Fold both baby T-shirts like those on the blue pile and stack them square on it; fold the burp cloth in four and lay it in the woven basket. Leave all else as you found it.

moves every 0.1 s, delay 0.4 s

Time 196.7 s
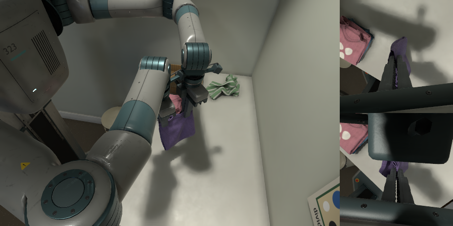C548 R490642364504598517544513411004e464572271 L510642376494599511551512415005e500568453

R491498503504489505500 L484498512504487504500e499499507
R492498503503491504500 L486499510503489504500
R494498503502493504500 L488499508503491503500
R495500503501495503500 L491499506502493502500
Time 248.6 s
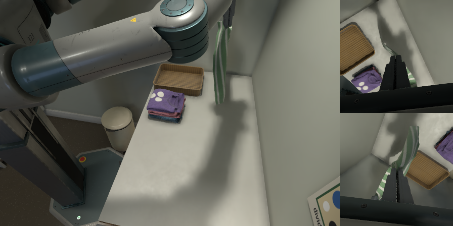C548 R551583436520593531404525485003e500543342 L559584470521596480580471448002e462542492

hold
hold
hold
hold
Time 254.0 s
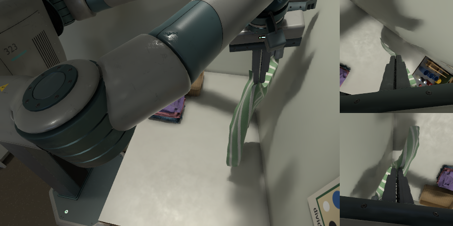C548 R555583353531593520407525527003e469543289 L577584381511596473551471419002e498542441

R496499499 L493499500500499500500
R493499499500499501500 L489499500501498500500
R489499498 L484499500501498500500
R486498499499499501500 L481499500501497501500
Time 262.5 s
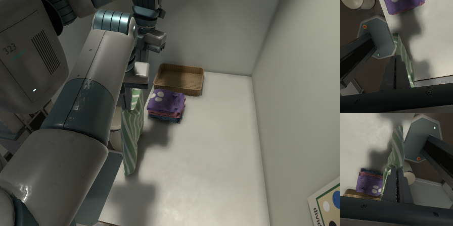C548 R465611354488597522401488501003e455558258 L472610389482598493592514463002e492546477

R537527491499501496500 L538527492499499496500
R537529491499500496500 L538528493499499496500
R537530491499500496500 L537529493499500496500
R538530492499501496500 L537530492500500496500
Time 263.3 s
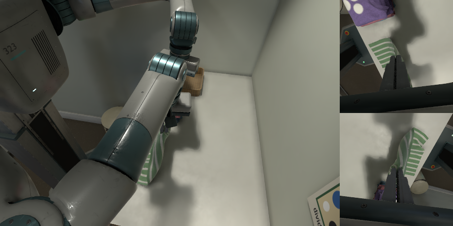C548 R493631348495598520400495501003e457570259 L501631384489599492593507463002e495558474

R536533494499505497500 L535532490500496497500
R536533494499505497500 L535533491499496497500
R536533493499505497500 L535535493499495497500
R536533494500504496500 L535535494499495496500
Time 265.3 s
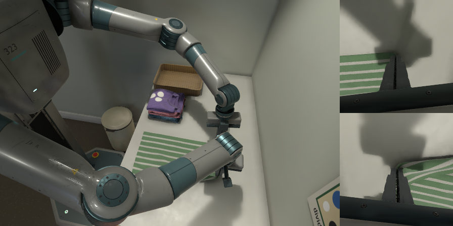C548 R545690338512598517402508520003e465602286 L551690372506599488599493489002e497594444

hold
R499498499500500500509
R498498497
R497497495500500500509
R497497494
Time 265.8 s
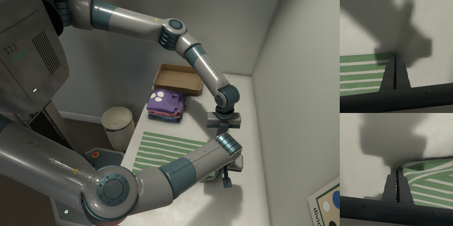C548 R545691338512598517402509520003e465602286 L552690372506599489599493489002e497595444

R497497494500500499509
R497497493
R497498493
R497498493
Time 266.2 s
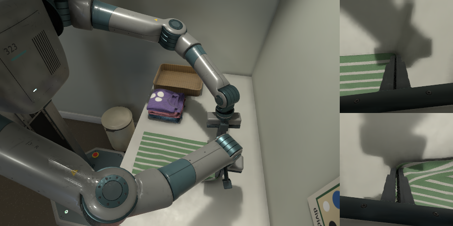C548 R545690337512598517402508520005e464602285 L552690372506599489599493489002e497595444

R497498494
R498497493
R498497492
R498497492
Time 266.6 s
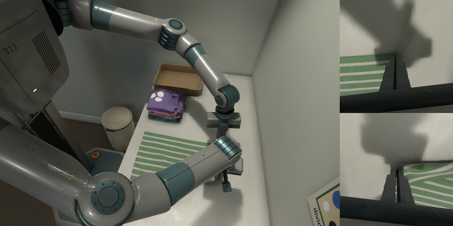C548 R544690335513598517402509520005e463602282 L552690372506599489599493489002e497595444

R497498492
R497498493
R498498493
R498498493
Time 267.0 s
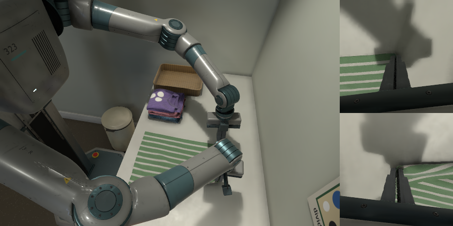C548 R544689332513598517402509520005e463602280 L552690372506599489599493489002e497595444

R498497493
R497497493
hold
hold
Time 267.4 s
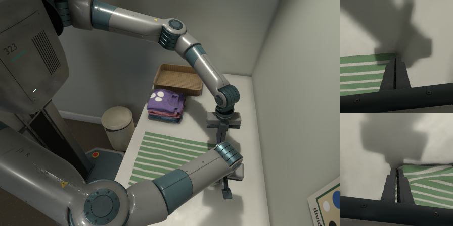C548 R543689330513598517402509520005e462601278 L551690372506599488599493489002e497595444

R499499499
hold
hold
hold
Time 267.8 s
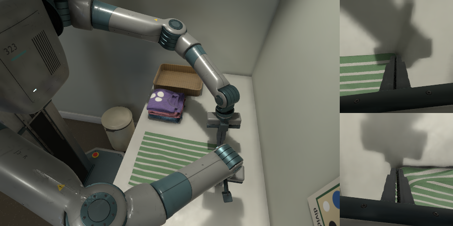C548 R543689328513598517402509520004e461601277 L551690372506599488599493489002e497595444

R498498498
R498498496
R498497493
R498497493
R498497494499500500497
R498498494
R498498493
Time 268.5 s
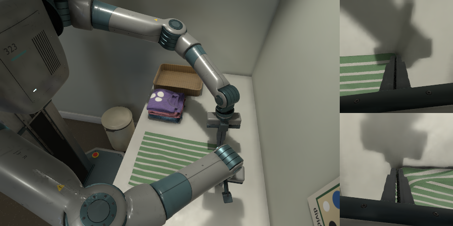C548 R543689327513598517402509520004e461601276 L551690372506599488599493489002e497595444

R498498492
R498497492
R498498491500500500509
R498498490
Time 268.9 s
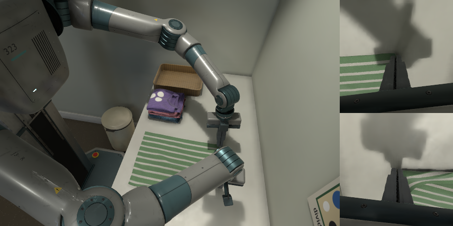C548 R542688325513598517402509520002e460600275 L552690372506599488599493489002e497595444

R499499501500500500509 L499499500500500500500
hold
R499499507500500500497
hold
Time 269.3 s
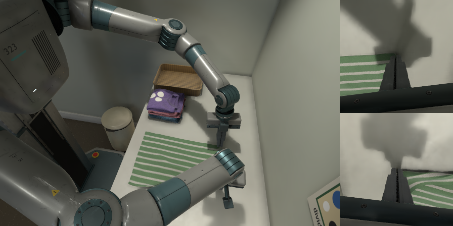C548 R542688323513598517402509520003e460600273 L551690372506599488599493489002e497595444

hold
L498498500
hold
R499499501
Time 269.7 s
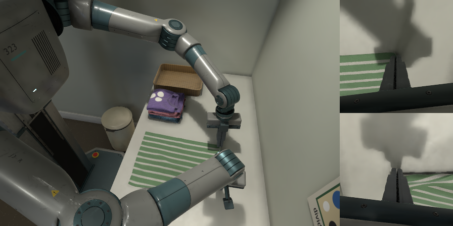C548 R542688323513598517402509520000e460600274 L551690372506599488599493489002e497595444

R498496504499501501500
R497492508
R496489515500500502500
R494490519500500503500
R493494525500500504500
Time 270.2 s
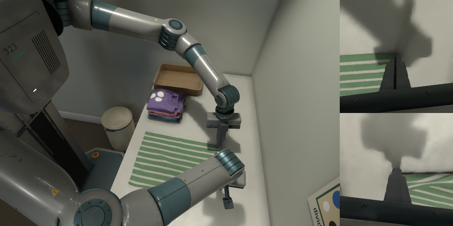C548 R542688323512598517402509520000e460600274 L551690371506599488599493489002e497595444

R491499527500500504500
R490504527499500503500
R491508525499500502500
R493512520499500502500
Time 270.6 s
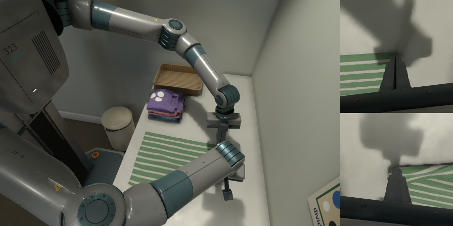C548 R541685328510598517402506521000e461599276 L551690371506599488599493489002e497595444

R495516514500500502500
R497517508
R498516503501499501500
R499510501 L499499500
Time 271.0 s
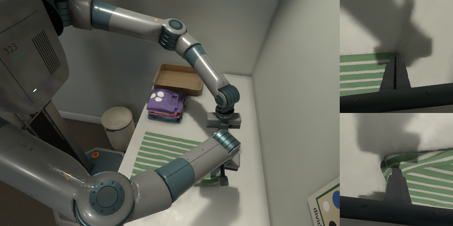C548 R538687338506599516402503521000e464600281 L551690372506599488599493489002e497595444

hold
hold
hold
hold
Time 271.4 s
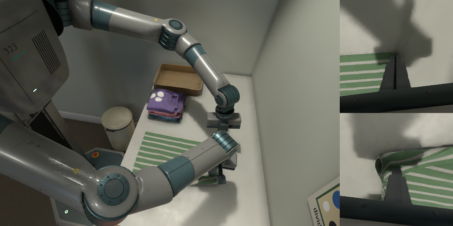C548 R537693341504599516402500520000e464603286 L551690372506599488599493489002e497595444

R498499500
R498500500
hold
R499500499
R499500498
R499500495
R498500491
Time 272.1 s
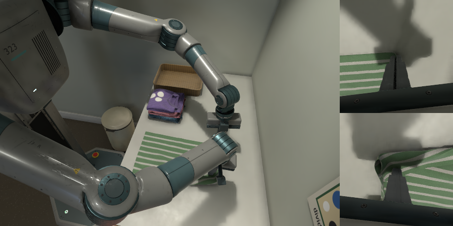C548 R537694341504599517402500520000e464604287 L551690372506599488599493489002e497595444

R498500486
R497500482
R497500479
R497501477
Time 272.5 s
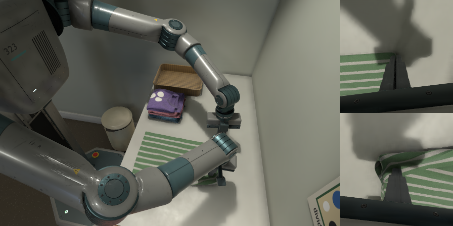C548 R537694340504599517402500520000e464604287 L551690372506599488599493489002e497595444

R498502477
R497503477
R497503475
R497503475
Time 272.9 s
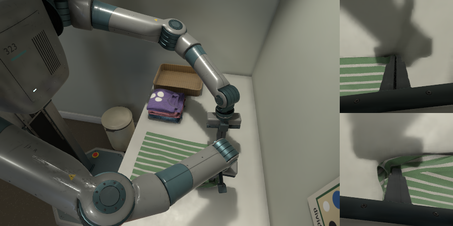C548 R537694334504599517402500520000e463604283 L551690372506599488599493489002e497595444

R497504475
R497504477
R496504479
R497504483
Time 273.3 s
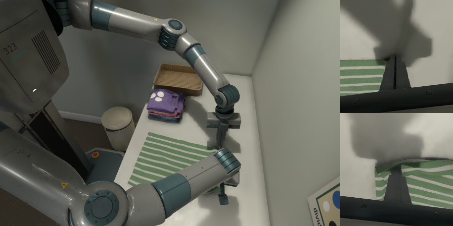C548 R537694326504598517402501520000e461604278 L551690371506599487599493489002e497595444

R497503487
R498503492
hold
hold
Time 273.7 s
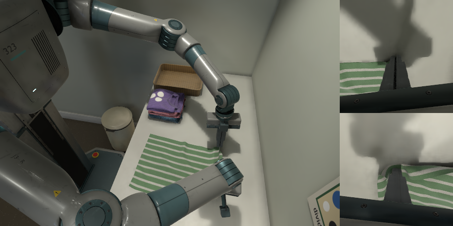C548 R536694319504598517402501519000e459603274 L551690371506599487599493489002e497595444

hold
R497497496499501500500
R497491492498501499514
R499485488497500498509
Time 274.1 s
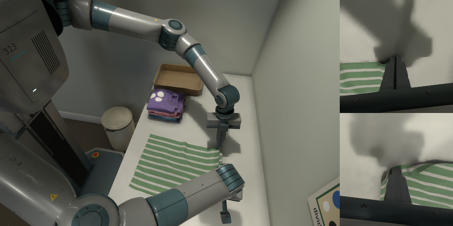C548 R536694316504598517402501520000e458603272 L551690371506599487599493489002e497595444

R501479486496498497505
R502477485494496497500
R501477484493495498511
R502479487493494498500
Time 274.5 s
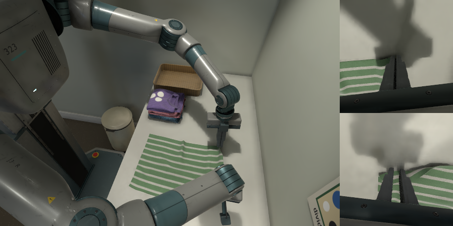C548 R536693314505599516402501520014e457603271 L551690371506599488599493489002e497595444

R502482490494494499500
R502488494496495499500
hold
hold
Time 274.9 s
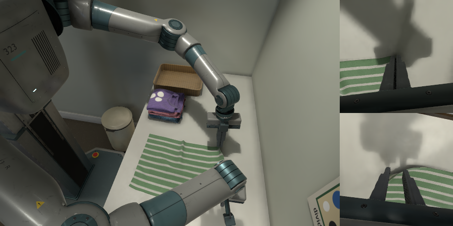C548 R537685308507599509401506515030e457597267 L551690371506599488599493489002e497595444

hold
R503500502500501501500 L500498499
R507502505500501502503 L502498497
R511505507500501503500 L503498495
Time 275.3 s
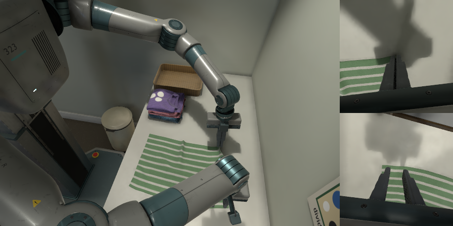C548 R538682306508600505401508510030e457594266 L551690371506599488599493489002e497595444

R514508508500501504495 L504498495
R514510508500500504500 L504498495
R513511508500500504500 L505499495
R510513506499500504500 L505499496
R508514505499500503500 L504499496
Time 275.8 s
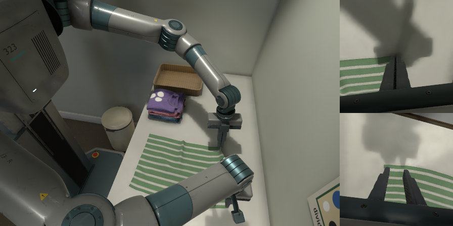C548 R540683307506600505401505511033e460594270 L552689370506599488599493489002e497595442

R505513504499500502500 L503499497
R503510503499500502500 L502500498
hold
hold
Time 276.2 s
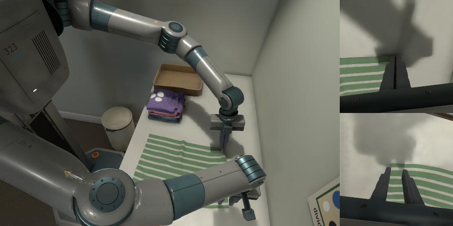C548 R545687309500600505401499511027e465597283 L554689369505599488599493489002e497596439

hold
hold
hold
hold
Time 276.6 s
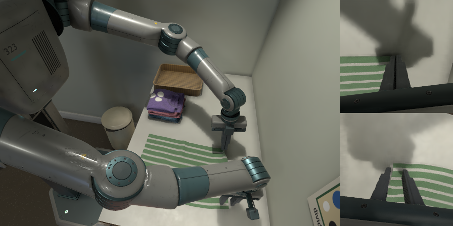C548 R548692311497600505401496511027e468599294 L556690368506599488599493489002e497596436

R497498500 L498498501
L498498501
hold
hold
hold
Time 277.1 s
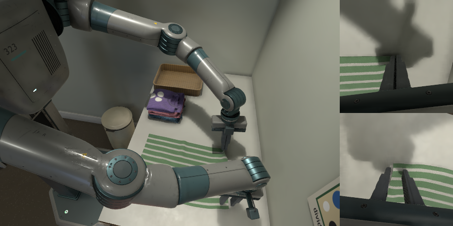C548 R548692310497600504401496511027e468599294 L556690368506599488599493489002e497596436

R498501500
R498503499
R497505498
R497505498
R497504499
